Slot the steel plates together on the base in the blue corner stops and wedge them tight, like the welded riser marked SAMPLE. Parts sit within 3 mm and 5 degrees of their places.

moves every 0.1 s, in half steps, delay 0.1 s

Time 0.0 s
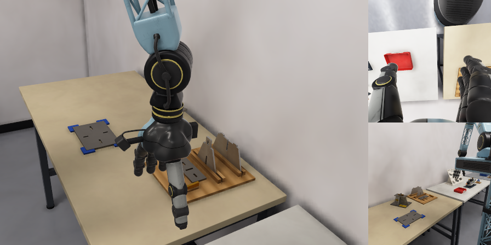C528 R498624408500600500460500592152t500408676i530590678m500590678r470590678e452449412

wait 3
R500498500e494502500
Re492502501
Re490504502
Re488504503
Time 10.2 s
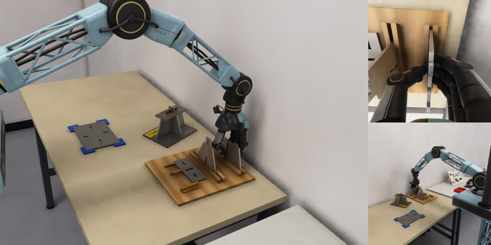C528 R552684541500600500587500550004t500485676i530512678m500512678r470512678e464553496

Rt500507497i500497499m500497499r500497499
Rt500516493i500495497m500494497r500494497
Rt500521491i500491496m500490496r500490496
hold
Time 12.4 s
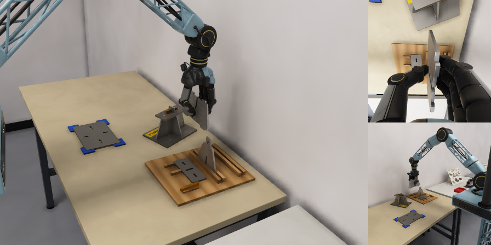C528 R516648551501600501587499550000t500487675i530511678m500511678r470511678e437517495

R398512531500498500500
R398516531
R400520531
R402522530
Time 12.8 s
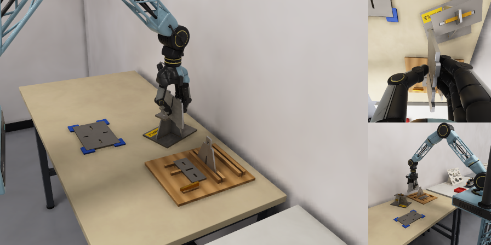C528 R495652558502600501586498551000t500487675i530511678m500511678r470511678e426511498

R401526528500500500500
R400526529502500499500
R400526531
R402526530
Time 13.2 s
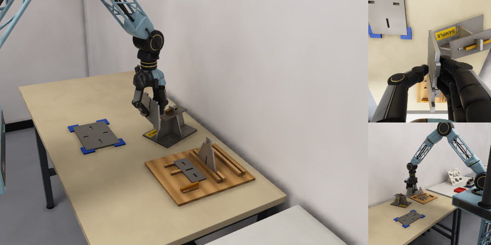C528 R473658564502600501586497551000t500487675i530511678m500511678r470511678e417508502

R402528530
R402528530500500500500
R401526528
R401526528
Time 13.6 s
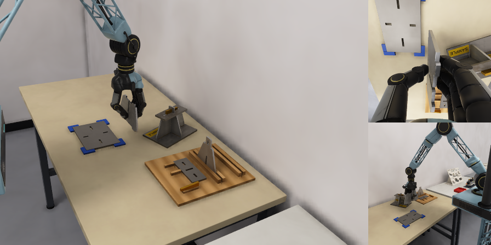C528 R452665570503600501586497551000t500487675i530511678m500511678r470511678e408507508

R402526530502500499500
R402528530
R404530529t500516493m500489495r500489495
R411534526
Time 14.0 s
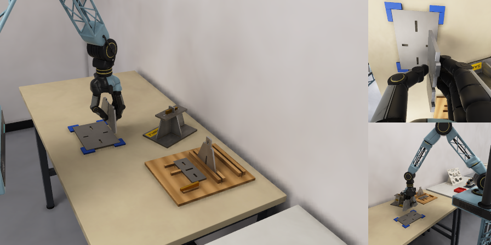C528 R431672576503600502586496551000t500487675i530511678m500511678r470511678e398508515

R438536518
R465536509
R488524503
R497512499
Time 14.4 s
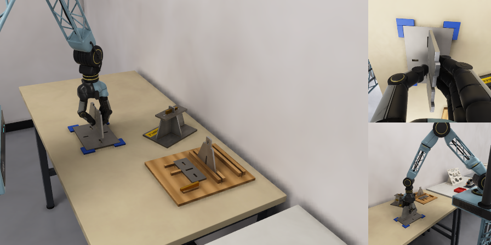C528 R419681580503600502586497551000t500487675i530511678m500511678r470511678e392513522

R500500500
hold
hold
hold
hold
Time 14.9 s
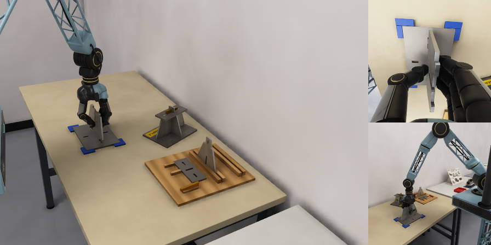C528 R419682580503600502586497551000t500487675i530511678m500511678r470511678e393514524

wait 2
R499502498
R499506498501500497500
R499510496
R499508496
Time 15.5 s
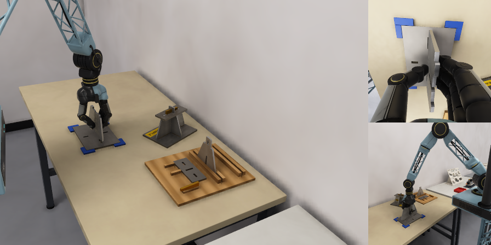C528 R419683580504600502586496551000t500487675i530511678m500511678r470511678e392514524

R500506496502500499500
R502504499
R502502499
R503498501
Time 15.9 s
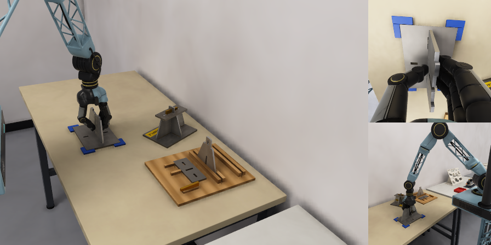C528 R419686580504600503586495551000t500487675i530511678m500511678r470511678e392516526

R505496502
R505496502
R502498499501500497500
R497500499502500495500
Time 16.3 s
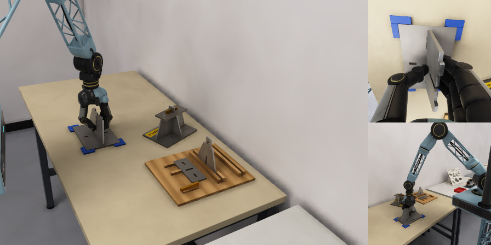C528 R420686580504600503586495551000t500487675i530511678m500511678r470511678e393516526

R492502497504500494500t500515493i500489495
R491502495505500491500
hold
hold
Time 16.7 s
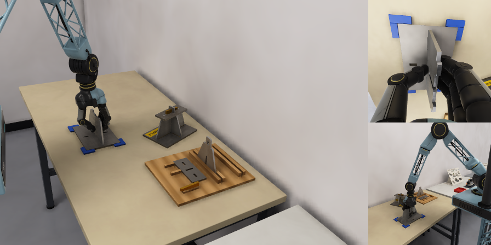C528 R419687579509599506586489551000t500487675i530511678m500511678r470511678e389516527

hold
hold
hold
hold
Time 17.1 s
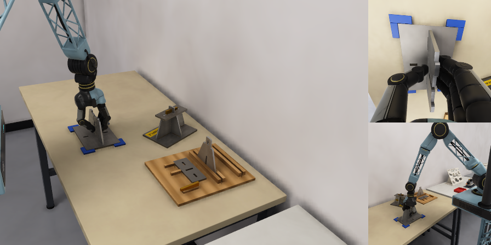C528 R419687579509599506586489550000t500487675i530511678m500511678r470511678e388516527

hold
R500502500t500508497i500495498m500495498r500495498
R500504500t500501500i500499500m500499500r500499500
Rt500499500i500501500m500501500r500501500
Rr500501500
Rt500500499i500501500m500501500r500501500
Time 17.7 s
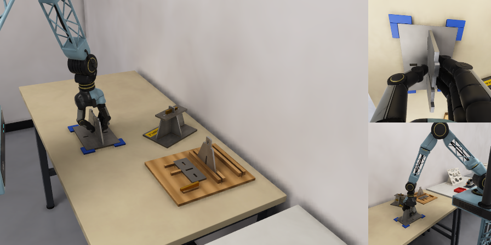C528 R419687579509599506586489550003t500485676i530511678m500511678r470512678e388516527

Rt500499500i500501500m500502500r500501500
Rt500495500i500506500m500506500r500505500
Rt500490500i500509500m500509500r500509500
hold
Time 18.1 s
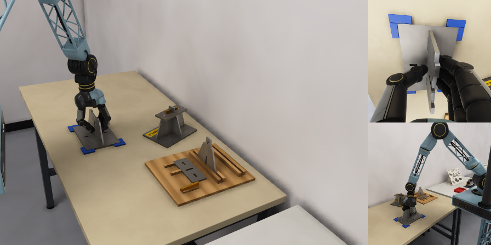C528 R419688579509599506586489550007t500484676i530513678m500514678r470514678e388516528

Rt500495500i500506501r500506501
Rt500487505i500519505m500513504r500519505
Rt500466508i500555504m500534506r500555504
Rt500443503i500584489m500550503r500584489
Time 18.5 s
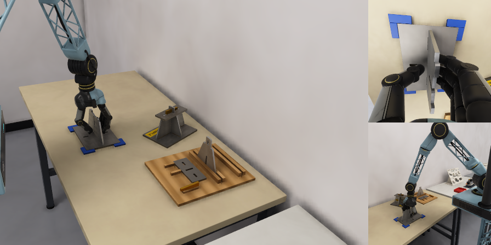C528 R419688579509599506586489550026t500474677i530525680m500524679r470525680e388516528

Rt500443496i500575480m500550497r500575480
Rt500462494i500543481m500539494r500543481
Ri500517489r500518489
Rt500489496i500514489r500514489
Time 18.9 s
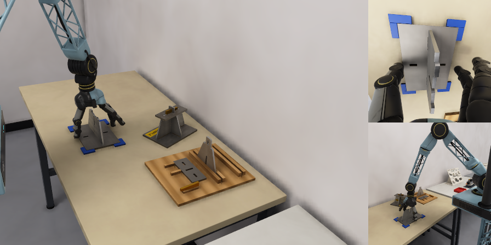C528 R419688579509599506586489550141t500416679i530611668m500580681r470611668e388516528

Ri500510492
R500496500t500497498i500508494
R500482500
R500462500
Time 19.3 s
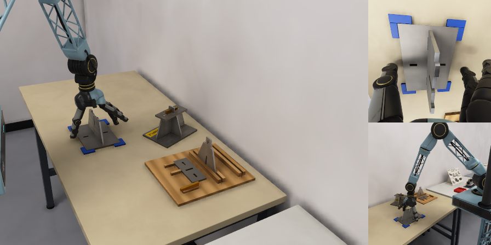C528 R419687579509599506586489550152t500407676i530624658m500590678r470624658e388516527

R499434498
R505414496t500502500m500498500
R522408489t500506500m500495500
R544416481t500509500m500492500
